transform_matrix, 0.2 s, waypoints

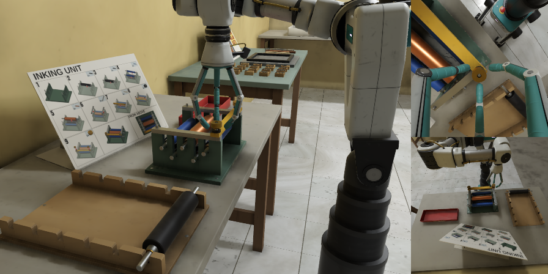R 375 5 159, 0 0 -100, -24 97 0, 43, tips 0 -28 199, 24 14 199, -24 14 199. Camera 179 836 457, 24 -90 -37, -97 -26 0
matrix: -0.970 -0.242 0.002 0.375 -0.242 0.970 0.000 0.005 -0.002 -0.001 -1.000 0.159; gripper: 0.043; thumb: 0.000 -0.028 0.199; index: 0.024 0.014 0.199; middle: -0.024 0.014 0.199

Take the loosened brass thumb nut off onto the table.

matrix: -0.966 -0.258 0.001 0.376 -0.258 0.966 -0.002 0.004 -0.001 -0.002 -1.000 0.158; gripper: 0.034; thumb: 0.000 -0.024 0.199; index: 0.020 0.011 0.199; middle: -0.020 0.011 0.199
